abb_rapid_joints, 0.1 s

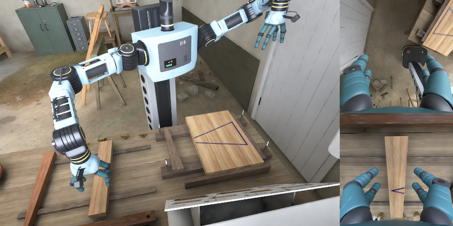R joints 69 87 -75 83 90 -84 108, 413 -560 96, 0 1 -100, -39 -92 -1, 72, tips 19 -45 131, 19 44 131, -19 44 131, -19 -45 131. L joints 141 68 -107 102 -64 115 -53, 390 336 372, 0 0 -100, 0 -100 0, 112, tips 19 66 131, 19 -66 131, -19 -66 131, -19 66 131. Torso joints 579. Base. Camera 880 -508 676, -68 40 -62, 54 84 -6
T_ROB_R: MoveAbsJ [68.7,87.1,-74.5,82.6,90.1,-83.8,108.1], vmax, fine, tool0;
T_ROB_R: g_MoveTo 72.4;
T_ROB_R: Set_thumb [18.8,-44.6,130.9];
T_ROB_R: Set_index [18.6,44.1,131.1];
T_ROB_R: Set_middle [-18.6,44.1,131.1];
T_ROB_R: Set_ring [-18.6,-44.8,131.0];
T_ROB_L: MoveAbsJ [140.6,67.9,-106.7,102.1,-64.4,115.4,-52.7], vmax, fine, tool0;
T_ROB_L: g_MoveTo 111.7;
T_ROB_L: Set_thumb [18.6,66.1,131.0];
T_ROB_L: Set_index [18.6,-66.1,131.0];
T_ROB_L: Set_middle [-18.6,-66.1,131.0];
T_ROB_L: Set_ring [-18.6,66.1,131.0];
Set_torso [578.8];
Set_base [0.0,0.0,0.0];

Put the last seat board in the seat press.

T_ROB_R: MoveAbsJ [68.4,87.0,-74.7,82.7,90.0,-83.2,108.1], vmax, fine, tool0;
T_ROB_R: Set_thumb [18.8,-45.0,130.8];
T_ROB_R: Set_index [18.6,44.4,131.1];
T_ROB_R: Set_middle [-18.6,44.3,131.1];
